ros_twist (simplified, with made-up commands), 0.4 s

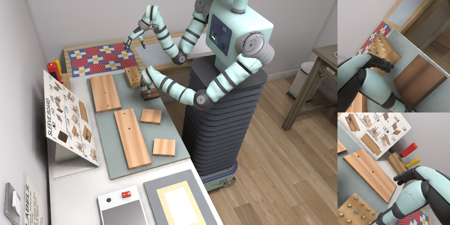R 431 -229 1111, 0 0 -100, 100 0 0, 81, tips 13 -10 103, 18 89 104, 3 89 105. L 416 -96 920, 1 0 -100, -3 100 0, 81, tips 13 10 103, 18 -89 104, 4 -90 106. Base. Camera 746 980 1867, -29 -65 -70, -93 36 5

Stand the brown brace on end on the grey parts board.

right_twist: {linear: {x: 0.000, y: 0.000, z: 0.000}, angular: {x: 0.00, y: 0.00, z: 0.00}}
right_gripper: {position: 0.081}
right_thumb: {thumb_x: 0.000, thumb_y: 0.000, thumb_z: 0.000}
right_index: {index_x: 0.000, index_y: 0.000, index_z: 0.000}
right_middle: {middle_x: 0.000, middle_y: 0.000, middle_z: 0.000}
left_twist: {linear: {x: -0.050, y: -0.007, z: 0.004}, angular: {x: -0.01, y: 0.00, z: 0.05}}
left_gripper: {position: 0.081}
left_thumb: {thumb_x: 0.000, thumb_y: 0.000, thumb_z: 0.000}
left_index: {index_x: 0.000, index_y: 0.000, index_z: 0.000}
left_middle: {middle_x: 0.000, middle_y: 0.000, middle_z: 0.000}
cmd_vel: {linear: {x: 0.000, y: 0.000}, angular: {z: 0.000}}
